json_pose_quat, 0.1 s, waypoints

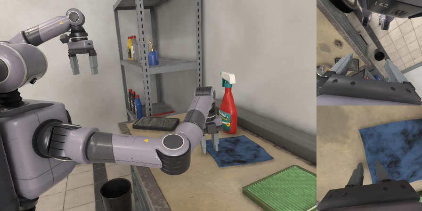R 406 -562 21, 3 -7 -100, 57 -82 7, 36. L 336 -63 326, 0 0 -100, 0 100 0, 94. Camera -318 -740 421, 85 45 -29, 45 -89 -8
{"right": {"position": [0.406, -0.562, 0.021], "rotation": [0.036, 0.954, 0.298, 0.005], "gripper": 0.036}, "left": {"position": [0.336, -0.063, 0.326], "rotation": [0.000, 0.000, 1.000, 0.000], "gripper": 0.094}}

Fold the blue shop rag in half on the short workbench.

{"right": {"position": [0.406, -0.562, 0.016], "rotation": [0.037, 0.956, 0.291, 0.009]}}
